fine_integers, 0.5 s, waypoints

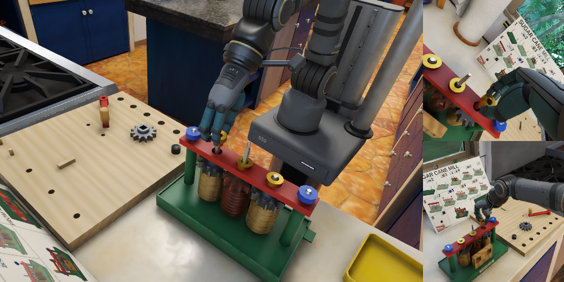R 521 38 184, 0 0 -100, 99 11 0, 21, tips 13 21 104, 18 55 106, 3 56 105. Base. Camera 846 267 471, -63 -48 -61, -67 74 11
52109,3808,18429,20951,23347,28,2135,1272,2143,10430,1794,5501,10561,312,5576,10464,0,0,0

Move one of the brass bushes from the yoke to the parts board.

51132,3275,20692,20956,23353,12,633,1376,2962,10239,1734,4811,10367,329,5402,10407,22,-4,0
